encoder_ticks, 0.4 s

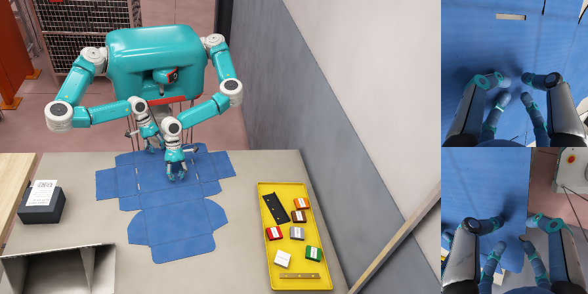R joints 72 46 -81 135 51 -75 -23, 338 -82 18, 30 26 -92, -66 75 0, 41, tips 0 -28 123, 29 0 124, 0 26 123, -27 0 123. L joints 85 14 -82 78 -122 74 128, 525 -41 17, 44 -4 -90, 67 68 31, 25, tips 0 22 123, 16 0 121, 0 -16 121, -22 0 123. Torso joints 431. Base. Camera 1394 -240 1061, -66 29 -70, 34 94 7
2863,2568,1125,3587,2628,1195,1787,41,0,-28,123,29,0,124,0,26,123,-27,0,123,3016,2208,1114,2930,664,2894,3506,25,0,22,123,16,0,121,0,-16,121,-22,0,123,431,0,0,2048

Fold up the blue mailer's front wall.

2927,2599,1156,3575,2737,1201,1753,40,0,-27,123,24,0,123,0,27,123,-27,0,123,3006,2203,1104,2917,660,2885,3503,52,0,22,124,46,0,128,0,-43,129,-21,0,123,429,0,0,2048
